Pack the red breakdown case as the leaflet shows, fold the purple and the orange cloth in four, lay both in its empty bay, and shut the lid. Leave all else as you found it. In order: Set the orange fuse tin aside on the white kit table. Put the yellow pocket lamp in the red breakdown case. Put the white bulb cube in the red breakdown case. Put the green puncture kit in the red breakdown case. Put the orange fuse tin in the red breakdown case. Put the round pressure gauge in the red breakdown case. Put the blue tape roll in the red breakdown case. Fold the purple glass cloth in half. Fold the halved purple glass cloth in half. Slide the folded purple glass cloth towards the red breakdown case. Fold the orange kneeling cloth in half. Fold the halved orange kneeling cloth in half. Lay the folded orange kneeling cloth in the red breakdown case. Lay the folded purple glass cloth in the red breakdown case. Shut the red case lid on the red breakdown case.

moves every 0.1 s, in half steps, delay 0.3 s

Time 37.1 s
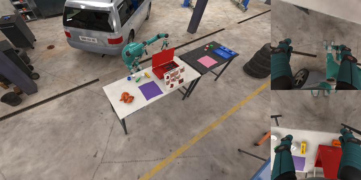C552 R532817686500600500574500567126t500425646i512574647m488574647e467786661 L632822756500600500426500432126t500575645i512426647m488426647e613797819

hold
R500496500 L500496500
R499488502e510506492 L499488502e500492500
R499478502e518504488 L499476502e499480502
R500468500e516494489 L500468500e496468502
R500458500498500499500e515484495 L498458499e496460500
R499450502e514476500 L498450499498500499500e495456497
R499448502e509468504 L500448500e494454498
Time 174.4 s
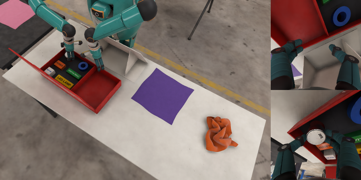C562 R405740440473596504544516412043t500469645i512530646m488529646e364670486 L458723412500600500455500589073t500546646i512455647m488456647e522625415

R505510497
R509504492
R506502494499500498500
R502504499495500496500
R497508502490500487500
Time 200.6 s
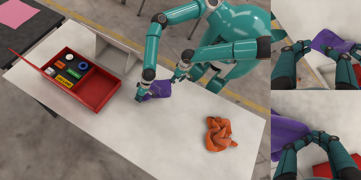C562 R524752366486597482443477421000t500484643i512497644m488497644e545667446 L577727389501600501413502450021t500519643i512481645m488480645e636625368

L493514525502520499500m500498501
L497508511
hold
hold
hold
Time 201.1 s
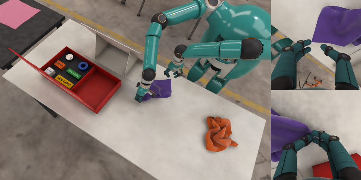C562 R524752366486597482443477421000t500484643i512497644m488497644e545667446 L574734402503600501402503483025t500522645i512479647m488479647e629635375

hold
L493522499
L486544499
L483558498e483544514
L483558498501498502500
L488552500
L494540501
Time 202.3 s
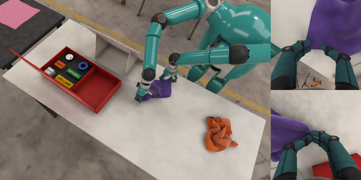C562 R524752366486597482443477421000t500484643i512497644m488497644e545667446 L570751402502600501402502482026t500522645i512479647m488479647e624650378

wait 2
L500508500t500496501i500505500m500505500
L498508501
L497508499t500496500m500505500
L498508501t500495500i500505500m500505500
L498508501t500495500i500504500m500505500
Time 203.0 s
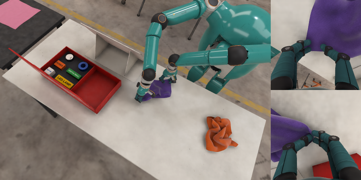C562 R524752366486597482443477421000t500484643i512497644m488497644e545667446 L569753401502600501402502482022t500520645i512481646m488481647e624651378

L498508501i500504500m500505500
L497508499t500495500i500504500m500505500
L497508499t500495500i500504500m500504500
L498508501499500498500i500504500m500504500
L498508501t500495500i500504500m500504500
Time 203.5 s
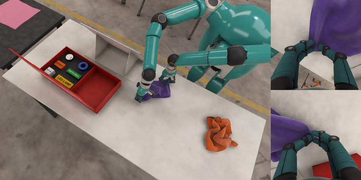C562 R524752366486597482443477421000t500484643i512497644m488497644e545667446 L568753401501600501402501482009t500514645i512487646m488488646e624652378

Lt500495500i500504500m500504500
Lt500495500i500504500m500504500
Lt500495500i500504500m500504500
Lt500494499i500504500m500505500
Lt500496499i500505500m500505500
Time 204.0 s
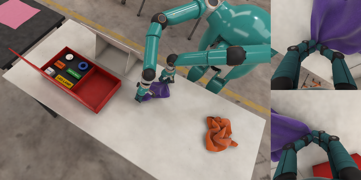C562 R524752366486597482443477421000t500484643i512497644m488497644e545667446 L567753401501600500402501481000t500509646i512492646m488492646e623653379

Lt500499499i500505500m500501500
Lt500497499i500503500m500502499
Lt500486494i500508496m500510496
L503508501t500476487i500516491m500518491
L503504501t500469480i500522487m500524487
R500502500 L503496501
R500494500 L503488501
R500484500 L502480499m500521488
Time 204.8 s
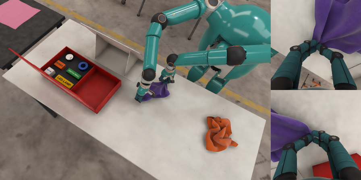C562 R524752366486597482443477421000t500484643i512497644m488497644e545667446 L567753401501600500402501481000t500508646i512496647m488495647e623653379

R502470503 L506468499500502500500
R506460506 L512456498500504500500
R510448510502498499500 L522440494500506500500
R515440514 L533426490500508500500
R522432522503498498500e494450526 L546414488499512498500
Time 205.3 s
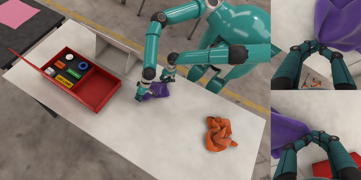C562 R524749366486597481443477421000t500484643i512497644m488497645e544665447 L568748401502600500402502482000t500506646i512496646m488497646e624649378

R530430529e496446530 L557408483499516498500
R536432535504498495500e496452537 L569406479497520499500
R543436540504498495500e497456539 L573406475498522501500
R552444546507496496500 L578410472499524498500
R556444549507496496500 L581410465497526499500
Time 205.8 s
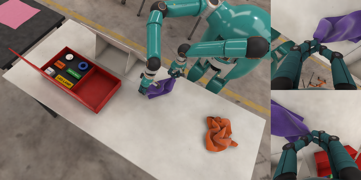C562 R529731371487598483444479420000t500484643i512496644m488497645e542653454 L578727398501600499400501491000t500506645i512496646m488497646e633628372

R565450553506496494500 L580414463497528499500e588436461
R571456556506496494500 L579418462497530499500
R577462558507496496500 L575422462497530499500
R580468556507496496500e507468533 L569430463497528499500
R583474552507496496500e508470526 L563436464497526499500
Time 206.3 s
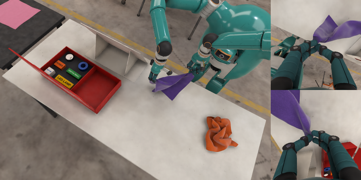C562 R543715384491599487446484417000t500484643i512496644m488497645e542642465 L599703391499600497401500514000t500506645i512497646m488497646e655607361

R583478549506496494500e508476518 L557442467497526499500
R578484543 L546454472497524499500
R566488536505498497500 L535462477497520499500
R551498524505498497500 L524476486499514498500
R533500513 L516486491500508500500
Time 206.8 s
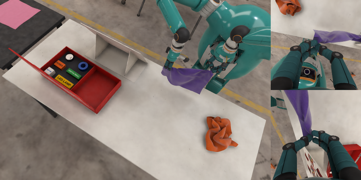C562 R565707400494599492449490415000t500484643i512496644m488497645e543635474 L618684382497600495408499539000t500506645i512497646m488496646e680599351

R516500507 L506494494500504500500
hold
hold
hold
hold
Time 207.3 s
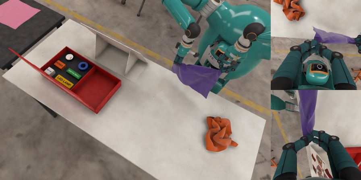C562 R576705406496600494450492414000t500484643i512496644m488497645e544632475 L624678378496600494413499550000t500506645i512497646m488496646e689599347

hold
hold
hold
hold
hold
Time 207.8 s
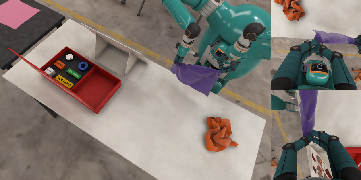C562 R576705406496600494450493414000t500484643i512496644m488497645e544632475 L624678378496600494413500550000t500506645i512497646m488496646e689599347

hold
hold
hold
hold
hold
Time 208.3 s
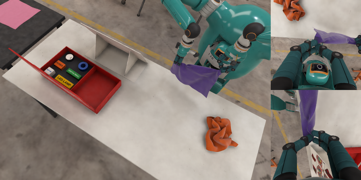C562 R576705406496600494450493414000t500484643i512496644m488497645e544632475 L624678378496600494413500550000t500506645i512497646m488496646e689599348

hold
hold
hold
hold
hold
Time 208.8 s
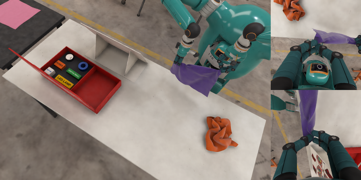C562 R576705406496600494450493414000t500484643i512496644m488497645e544633475 L624678378496600494413500550000t500506645i512497646m488496646e689599348

hold
hold
hold
hold
hold
hold
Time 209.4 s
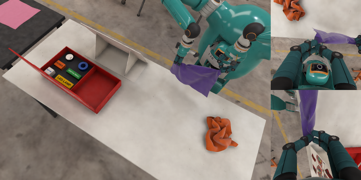C562 R576705406496600494450493414000t500484643i512496644m488497645e544633475 L624678378496600494413500550000t500506645i512497646m488496646e689599347

hold
hold
hold
hold
hold
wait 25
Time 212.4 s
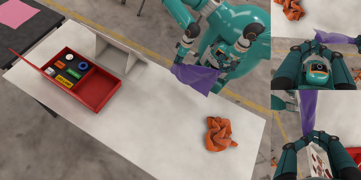C562 R576705406496600494450493414000t500484643i512496644m488497645e544633475 L624678378496600494413500550000t500506645i512497646m488496646e689599347

hold
hold
hold
hold
hold
hold
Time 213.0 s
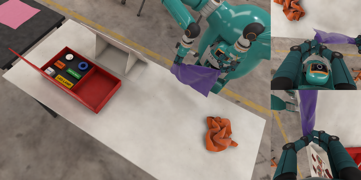C562 R576705406496600494450493414000t500484643i512496644m488497645e544633475 L624678378496600494413500550000t500506645i512497646m488496646e689599347

hold
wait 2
R496510493 L495510487498502501500
R488522484 L487522473
R479536471498500501500 L474536455497500502500e485516486
R473546460495500503500 L465548439e479520484
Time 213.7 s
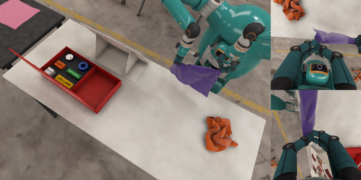C562 R576705406496600494450493414000t500484643i512496644m488497645e544633475 L624678378496600494413500550000t500506645i512497646m488496646e689599347

R470556455495500503500e495526466 L459558429495500503500
R467558454495500503500 L457562425495500503500
R466556453493498504500 L456560424494500506500
R467562454493500504500 L458568423493500504500
R468558452493500504500 L454574420493500504500
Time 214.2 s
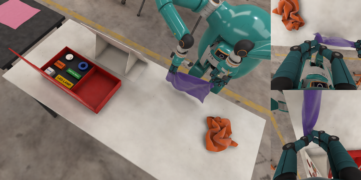C562 R570717396495599491450490414000t500484643i512496644m488497645e542638468 L616690363495599491414500550000t500506645i512497646m488496646e684604343

R471558452494500506500 L452582419494500506500
R471558452494500506500 L451588418494500506500
R471558452491500505500e503534466 L451590418492500507500
R471558452491500505500 L449590419492500507500
R469554453493500504500 L450586420493500504500e453566490
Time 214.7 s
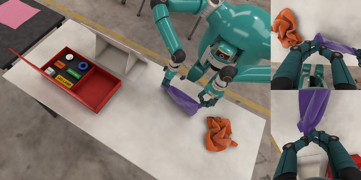C562 R562733383491599486451484415000t500484643i512496644m488497645e542648458 L604710341492599486414500550000t500506645i512497646m488496646e674617336

R471540452495500503500 L456578426493498504500
R471526452495500503500 L461568435494498506500
R471516452495500503500 L464562440496500505500
R472516456495500503500 L466562444496500505500
R474516459 L469558449495500503500
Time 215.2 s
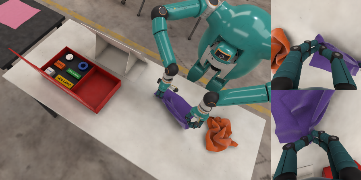C562 R554746370489597481451477416000t500484643i512496644m488497645e543658449 L592733320489597480413500550000t500506645i512497646m488496646e662635332

R475512461497500502500 L470550455495500503500
R480510470497500502500e512508477 L476538463
R486506480e509504483 L484528472
R494502490 L491516484
R496502498499500503500
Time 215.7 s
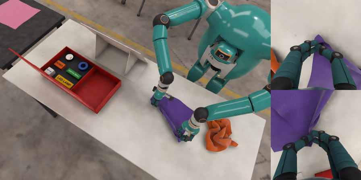C562 R547750358487597477451474417000t500484643i512496644m488497645e547665441 L584748306487597477414500550000t500506645i512497646m488496646e655653331

hold
hold
hold
Lt500472482i500520488
Rt500516493i500493495m500492494 Lt500482489i500511493m500512493
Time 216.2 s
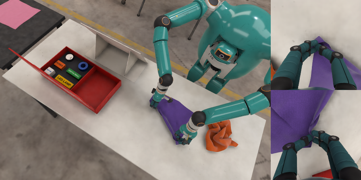C562 R546751356486596476452472417000t500484643i512496644m488497645e548665439 L582751303487596477414500550000t500506645i512497646m488496646e653658332

Rt500503499i500512501m500511500 Lt500502497i500493499m500494498
Rt500493502i500521502m500521501 Lt500516500i500481501m500482500
Rt500490503i500525503m500524502 Lt500519501i500480501m500481501
Ri500521502m500521502 Lt500518502i500483502m500483502
Rt500495501i500511501m500511501 Lt500508501i500492501m500493501
Ri500504500 Lt500502500i500498500
Lt500499500
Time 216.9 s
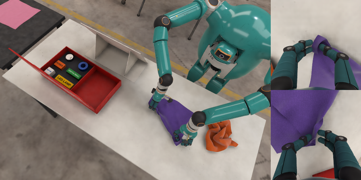C562 R546751356486596476452472417021t500478645i512516646m488516646e548665439 L582751303487596477414500550022t500520645i512481646m488481646e653658332

L500500500
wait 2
Rm500499500
hold
R501498502 L500496500
R503478505 L503476505
R506456510t500499500 L507452512
R509440516 L511440519
R513442518502496499500 L519444529
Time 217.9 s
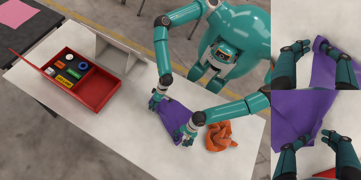C562 R546751356486596477452473417030t500476645i512523647m488523646e548665439 L582750303487596477414500550030t500524646i512477647m488477647e653658332

R510456522505474497500 L531456551507502496500e522442499
R510470526507452496500t500501500 L543466572513504490500
R511482528509442495500 L553476589515506487500
R513490527511440496500e494494517 L557482601517508486500
R513494527512440498500 L560486602519506485500
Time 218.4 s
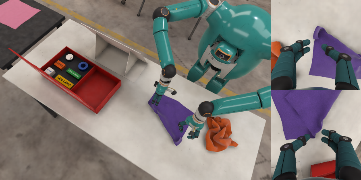C562 R549737361490597477463475411030t500475645i512523647m488523646e545657445 L588737313488597480414500551030t500524646i512477647m488477647e658644331

R512492525512438500500 L558486598519506485500
R513494527510438501500 L547490579514506488500
R513494527510440501500 L532494556509504492500
R512492525511440503500 L517496530506502494500
R514492524509438504500e502490499 L507498512
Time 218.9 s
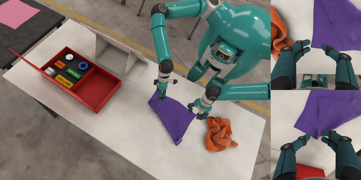C562 R552734369502599484517484403029t500476645i512523647m488523646e543656450 L603732340499600495417502556030t500524646i512477647m488477647e664634331

R515494526510438506500e503486501
R513494527508442507500e501490502 L501502502502500499500
R510494522507454505500
R506496515505466504500
R504496507502480503500
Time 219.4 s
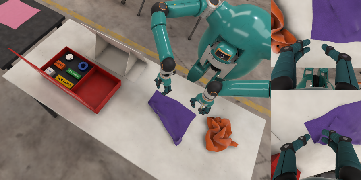C562 R556732376504600495567494426029t500476645i512523647m488523646e543655451 L606731345502600498418502557030t500524646i512477647m488477647e665632331

hold
R500500500500498500500
hold
hold
hold
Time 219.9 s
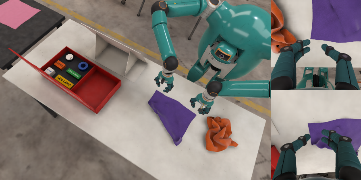C562 R557732379501600499582498443029t500476645i512523647m488523646e543654452 L606732345502600499418502557030t500524646i512477647m488477647e665633331

R500524500t500502500i500499500m500499500 L496524500500504500500t500498500i500501500m500502500
R497550499500496500500t500506498i500495499m500496499 L493550499500506500500t500494498i500505499m500505499
R496568500502494499500t500502500i500498500m500499500 L493568499500508500500t500497499i500502499m500502499e473538501
R496566498500496500500t500506498i500495499m500495499 L492566498501510502500t500493498i500506499m500506499e474536503
R497558499t500498501i500500501m500501501 L495556499t500502501i500499500m500499500e479534500
R498548501500498500500m500501501 L498546501500502500500i500499501
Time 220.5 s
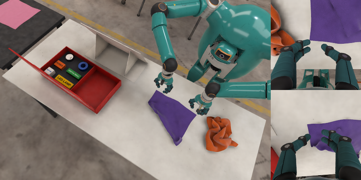C562 R557737379502600499583498444027t500478645i512522646m488522646e543657451 L605737346502600499420503559027t500522645i512478646m488478647e663636331

R500536500 L498538501
R500532500i500501500 L500532500
R500522500 L500520500
L500508500
hold
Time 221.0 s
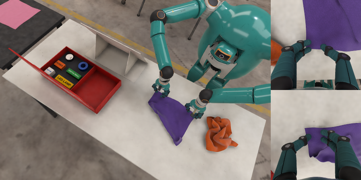C562 R556751379502600499584498446025t500479645i512521647m488521647e543665448 L604751345502600499423502563025t500522645i512479646m488479646e658645331

Rt500499501
Ri500501500 Lm500500501
Rt500498501
Rt500503501i500496500m500496500 Lt500497501i500503501m500503501
Rt500504501m500495500 L500506500t500496500i500504500m500505500
R502508499m500495500e501496497 L498506501i500504500
R503508498t500504500i500495500m500495500 L498508501t500495500i500505500m500505500
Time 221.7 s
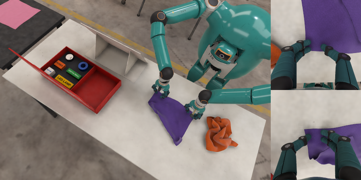C562 R556753379501600499584498446025t500479645i512521646m488521647e543666448 L604753345502600499422502563025t500522645i512479646m488479646e657646331

R505508497t500505500i500495500m500495500 L498506501t500495500i500504500m500505500
R508508498i500495500m500495500 L498506501i500504500
R505508497t500504500i500495500m500495500 L498508501t500495500i500504500m500505500
R505508497t500503501i500496500m500495500 L498508501t500495500i500504500m500505500
Rt500503501i500496500m500495500 L498506501t500495500i500504500
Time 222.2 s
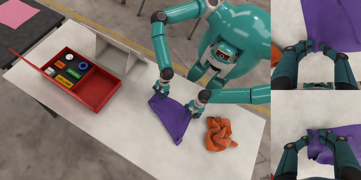C562 R557753378501600499584498446012t500485645i512515646m488514647e544665447 L603753346501600499422502563015t500517646i512485646m488486646e657646331

R503508498t500503501i500496500m500495500 L498506501t500495500i500504500m500504500
R503508498t500504500i500496500m500495500 L498508501t500495500i500504501m500504501
R504508500t500504500i500496500m500495500 Lt500495500i500504501m500504501
Rt500504500i500496500m500495500 Lt500495500i500504500m500505500
Rt500499500i500495500m500494500 L501508497t500494500i500505500m500506500
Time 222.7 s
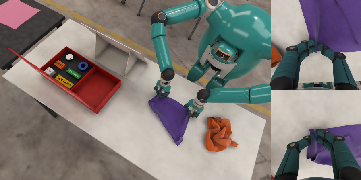C562 R558753378501600499584498446000t500491645i512509646m488507647e544666446 L602753347501600499423501563003t500511646i512491646m488492646e656647332

Ri500495500m500498499 Lt500498499i500506499m500506499
Ri500494500m500499499 Lm500502499
Rt500506498i500496498m500494498 Lt500491496i500506497m500507497
Rt500517492i500488493m500486493 Lt500479490i500513493m500514493
Rt500526485i500481489m500478488 Lt500470483i500520489m500522488
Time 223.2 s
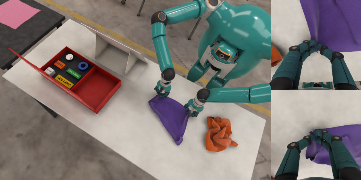C562 R559753377502600498584498446000t500490646i512505647m488504647e544666446 L602753347501600499422502563000t500511647i512493648m488495648e656647332

Rt500529482i500478487m500476486 Lt500468480i500523487m500524486
R498502504i500479488 L503502498
R499476507t500527483 L505476501499498498500t500469481m500524487
R501444511500504500500 L507444505499496498500
R501414513 L509412511500492500500
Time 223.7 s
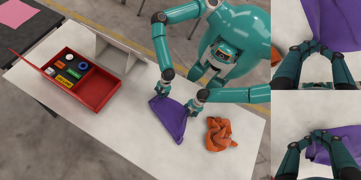C562 R559753377502600498584498446000t500493645i512503646m488503646e544666446 L602753347501600499423502563000t500509646i512495646m488495647e655647332

R504402519502504499500e497440527 L514400517500490500500
R506398522502504499500 L516396523499492498500
R509400527 L516398528501494497500e532430516
R511404535 L520402535501496497500
R514402540502498499500 L522404543501496497500
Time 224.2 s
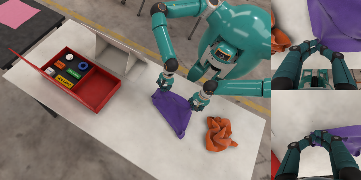C562 R559733381502600498583497444000t500493645i512503646m488504646e543656451 L604733350501600498419502558000t500509646i512495646m488496647e661635332

R516402544502496499500 L524406546501496497500
R516404544503496501500e507448544 L524406546
R514410545501496502500e509450543 L522410547499498498500
R514412545500496500500e510456545 L523414549498496501500
R514420545498496501500 L525422548497496499500
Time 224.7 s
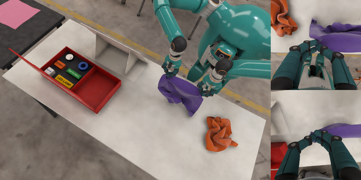C562 R563707391502600498583497445000t500493645i512504646m488504647e542642463 L609706361501600499416502555000t500509646i512495646m488496647e670618337

R516420544498496504500 L522422547496496500500
R517426546498496504500e507484521 L522428547496496500500e523456535
R516428544497496502500e514470545 L524430546495496503500
R511438540497498502500e516470544 L521440541
R509446532498498504500e514476536 L516450532496498500500
